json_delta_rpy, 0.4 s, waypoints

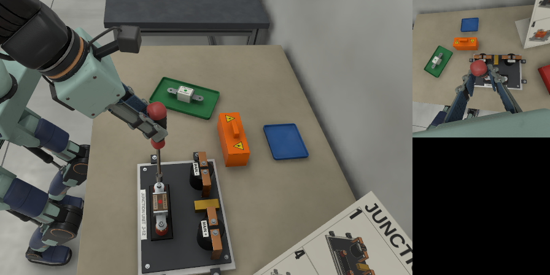R 498 -261 268, 49 23 -84, 42 -91 0, 33. Camera 555 -620 674, 7 63 -77, 100 0 9

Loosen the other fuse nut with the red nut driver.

{"arm": {"position": {"x": 0.3, "y": -1.5, "z": 1.8}, "rotation": {"roll": 0.0, "pitch": 0.0, "yaw": -1.7}, "grip": 0.00}}
